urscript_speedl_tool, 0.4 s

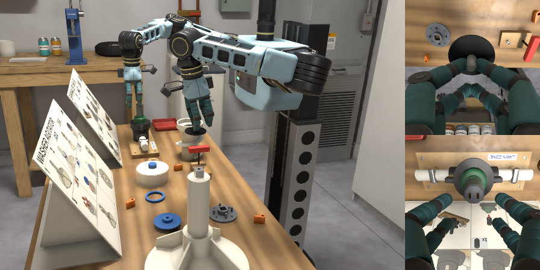R -252 390 1332, 0 100 1, 27 1 -96, 51, tips 19 -32 131, 19 35 132, -19 35 132, -19 -35 132. L 6 338 948, 20 98 6, -27 0 96, 6, tips 19 9 130, 19 -13 130, -19 -7 130, -19 4 130. Base. Camera 568, 1 37 93, 100 -2 0

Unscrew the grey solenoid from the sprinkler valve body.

speedl(in_tool([0.000, 0.002, 0.041, 0.00, 0.00, 0.00]), a=5) # right
rq_move(162) # right
set_thumb([0.000, 0.007, 0.000]) # right
set_index([0.000, -0.001, 0.000]) # right
set_middle([0.000, -0.001, 0.000]) # right
set_ring([0.000, 0.001, 0.000]) # right
speedl(in_tool([0.000, 0.000, 0.000, 0.00, 0.00, 0.00]), a=5) # left
rq_move(255) # left
set_thumb([0.000, 0.000, 0.000]) # left
set_index([0.000, -0.003, 0.002]) # left
set_middle([0.000, 0.000, 0.000]) # left
set_ring([0.000, 0.000, 0.000]) # left
set_base([0.000, 0.000, 0.000])
